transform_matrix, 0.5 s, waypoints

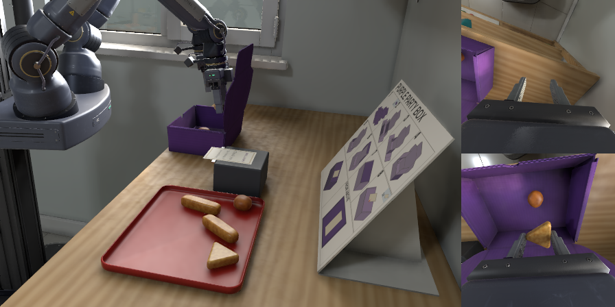R 544 -32 106, 16 -6 -98, 28 96 -1, 50. L 498 220 109, 17 -1 -98, 1 100 -1, 50. Base. Camera 509 -1215 437, 5 92 -38, 100 -4 5
right matrix: -0.946 0.280 0.165 0.544 0.273 0.960 -0.062 -0.032 -0.175 -0.014 -0.984 0.106; gripper: 0.050
left matrix: -0.985 0.010 0.173 0.498 0.009 1.000 -0.007 0.220 -0.173 -0.005 -0.985 0.109; gripper: 0.050
base: 0.000 0.000 0.000

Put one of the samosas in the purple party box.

right matrix: -0.945 0.280 0.169 0.547 0.274 0.960 -0.057 -0.027 -0.178 -0.007 -0.984 0.027; gripper: 0.048
left matrix: -0.985 0.010 0.172 0.499 0.009 1.000 -0.007 0.220 -0.172 -0.005 -0.985 0.109
